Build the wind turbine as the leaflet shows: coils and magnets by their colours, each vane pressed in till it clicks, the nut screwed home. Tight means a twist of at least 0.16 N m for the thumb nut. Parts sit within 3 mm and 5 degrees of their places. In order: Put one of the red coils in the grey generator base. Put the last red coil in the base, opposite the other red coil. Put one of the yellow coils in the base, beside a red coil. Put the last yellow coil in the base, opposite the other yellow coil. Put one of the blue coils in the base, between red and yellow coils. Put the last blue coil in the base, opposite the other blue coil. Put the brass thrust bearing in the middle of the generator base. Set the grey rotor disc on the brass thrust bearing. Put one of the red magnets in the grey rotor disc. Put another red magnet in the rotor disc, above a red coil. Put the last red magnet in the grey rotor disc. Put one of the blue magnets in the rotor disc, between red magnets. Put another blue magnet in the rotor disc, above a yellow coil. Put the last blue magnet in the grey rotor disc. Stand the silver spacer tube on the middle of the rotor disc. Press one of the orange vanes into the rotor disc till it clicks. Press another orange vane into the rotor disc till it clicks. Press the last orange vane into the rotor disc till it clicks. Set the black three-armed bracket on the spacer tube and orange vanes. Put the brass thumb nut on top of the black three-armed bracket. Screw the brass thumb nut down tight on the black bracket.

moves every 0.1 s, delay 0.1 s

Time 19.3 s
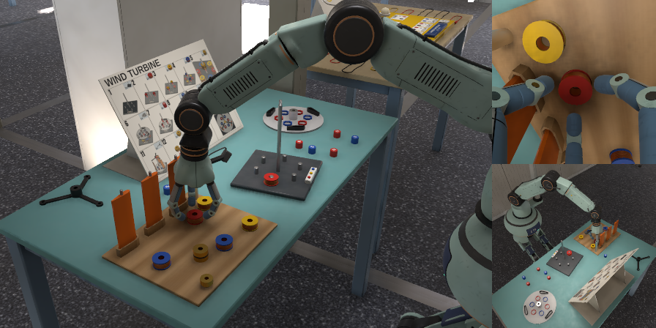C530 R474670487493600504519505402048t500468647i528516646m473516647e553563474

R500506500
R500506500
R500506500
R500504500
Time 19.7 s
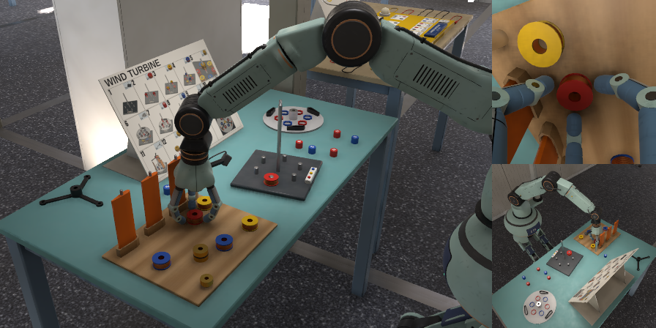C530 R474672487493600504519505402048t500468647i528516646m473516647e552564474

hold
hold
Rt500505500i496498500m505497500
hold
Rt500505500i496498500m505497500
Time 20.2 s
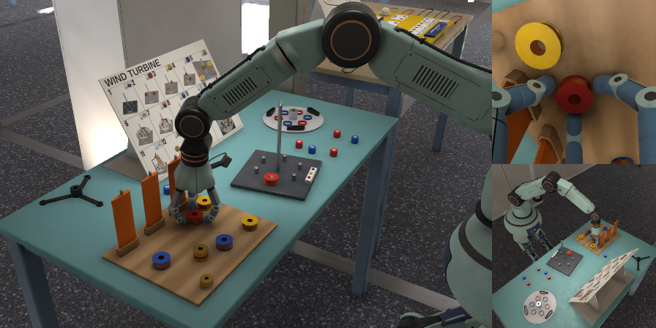C530 R474673487493600504519505402043t500471647i526515646m475514647e552565474

Rt500505500i496498500m505497500
Rt500505500i496498500m505497500
Rt500500499i501500500m505497500
Rt500504499i496498499m505497498
Rt500509497i489494496m510494495
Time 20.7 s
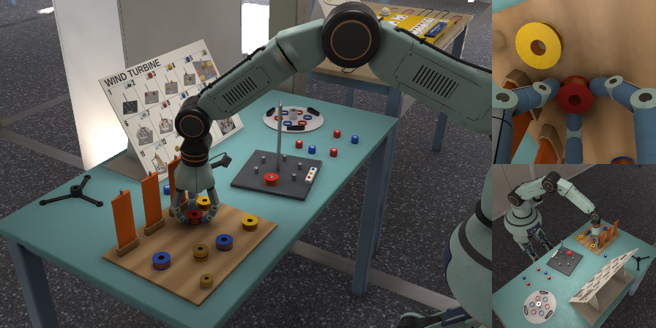C530 R474673487493600504519505402035t500475647i524514647m480512648e552565474

Rt500511496i487493495m511493494
hold
hold
hold
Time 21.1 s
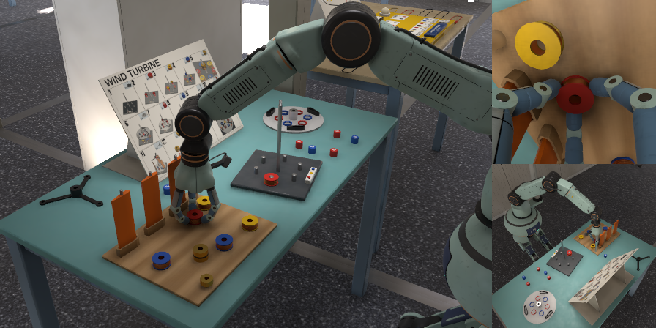C530 R474673487493600504519505402032t500476646i523513646m481511647e552565474

R500496500i488493495
R501491500
R502482500
R505476500
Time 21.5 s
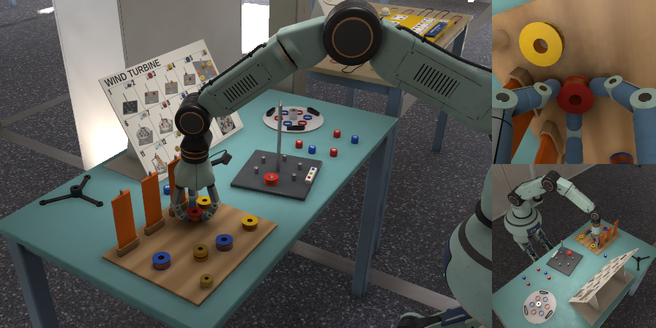C530 R475670487493600504519505402032t500476646i523513646m481511647e552563474

R517477502i487492494m512493494
R531483506t500511496i485492493m513492493
R540490509t500512495i484491492m515491492
R544495511t500513495i483491492m516491492
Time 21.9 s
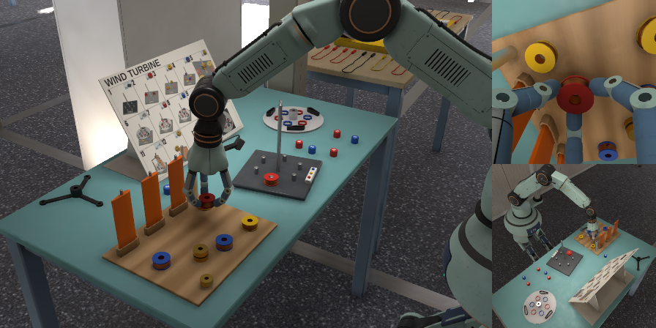C530 R484662489492600504519506402032t500476646i523513646m481511646e559553474

R545498511
R545499512
R543499514
R543498517
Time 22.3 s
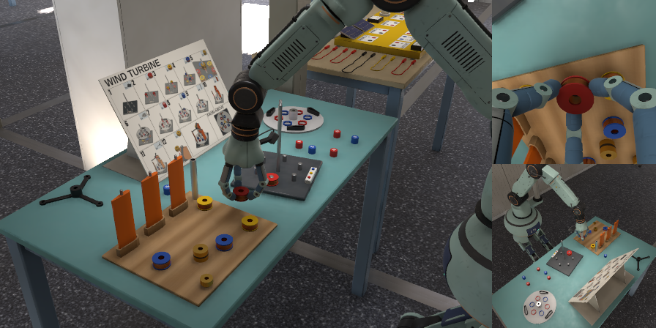C530 R504661494492600504519506402032t500476646i523513646m481511646e570541476

R542498521
R540499524
R538499527
R537499528
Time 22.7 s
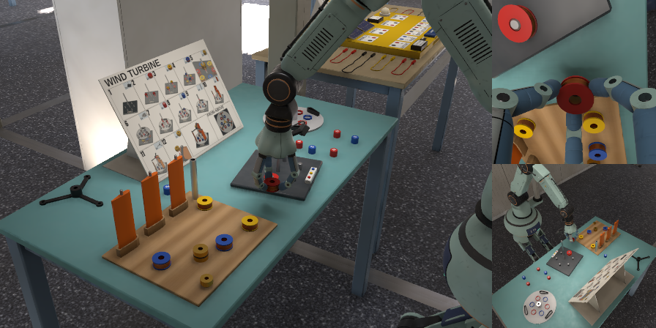C530 R522660504492600504519505402032t500477646i523513646m481511646e579534480

R536500528
R535501530
R532500533
R528500536
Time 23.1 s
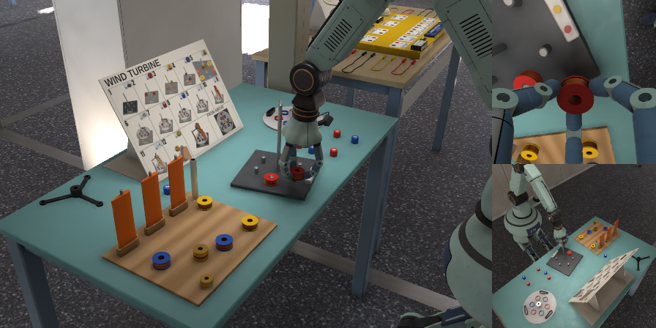C530 R537660517492600504519505402032t500477646i523513646m481511646e587530484

R522499540
R517499543
R514500544
R510501544
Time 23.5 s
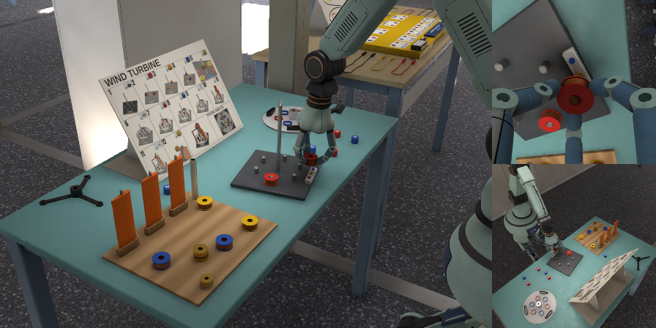C530 R546660535493600504519505402031t500477646i523513646m481511646e590531491

R499501543
R487501541
R474501532m516493492
R466503522
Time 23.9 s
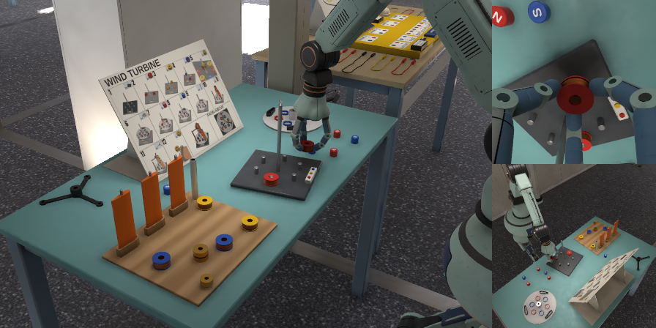C530 R544661553493600503519505402031t500477646i523513646m481511646e589537501

R469507508
R477510497
R486509492
R492506494
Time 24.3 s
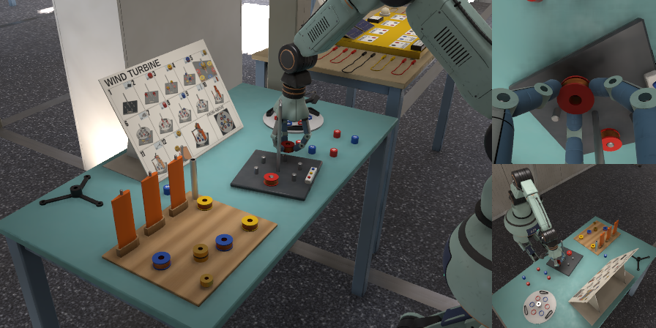C530 R532664555493600504519505402031t500477646i523513646m481511646e582545504

R497503496
hold
hold
hold
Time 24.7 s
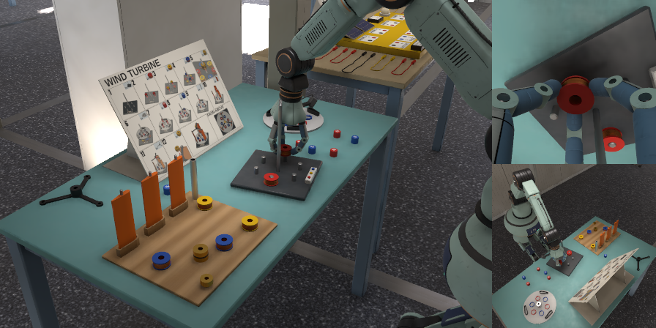C530 R531665554493600504519505402031t500477646i523513646m481511646e581546504

hold
R500501501
R500502501
R500504501
R500505500
R500505500
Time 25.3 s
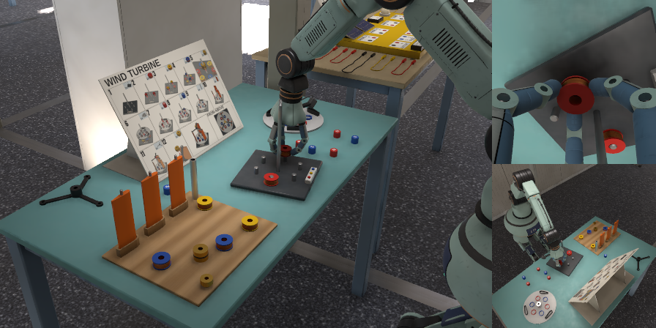C530 R531666554493600504519505402031t500477646i523513646m481511646e581547505

R500505500
R500505500
R500505500
R500505500
